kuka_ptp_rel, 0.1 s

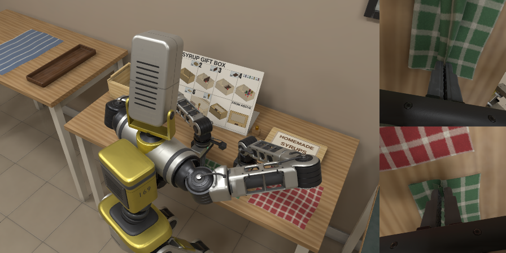R joints 108 44 -126 127 -93 64 -25, 335 -168 28, 0 0 -100, -97 -24 0, 7. L joints 74 20 -91 122 75 -92 26, 288 19 27, 0 0 -100, -97 -25 0, 2. Torso joints 352. Base. Camera -434 -689 1150, 50 54 -67, 73 -68 0

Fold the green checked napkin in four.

R: PTP_REL {A1 -0.27, A2 -0.02, A3 -0.18, A4 0.28, A5 -0.54, A6 -0.15, A7 0.47}
R: GRIP(6.7)
L: PTP_REL {A1 -0.17, A2 -0.02, A3 -0.17, A4 0.28, A5 -0.24, A6 0.04, A7 0.32}
L: GRIP(0.0)
